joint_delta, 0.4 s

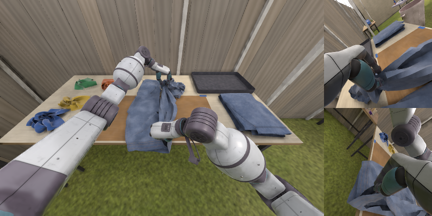R joints 52 32 -38 142 44 -84 -15, 489 3 919, 32 2 -95, 22 97 10, 0, tips 19 48 154, 26 63 155, 5 61 155. L joints 93 7 -34 48 78 -85 -65, 917 -27 945, 0 -17 -99, -2 99 -17, 5, tips 22 -40 153, 32 -65 155, 6 -65 155. Torso joints 434. Base. Head 0 45. Camera 219 0 1390, 71 0 -71, 0 -100 0

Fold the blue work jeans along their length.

R613397386454453332526500t505528489i503480491m502491495 L480533541510535492472495t502472490i497517493m501509496 B500500500 E500500
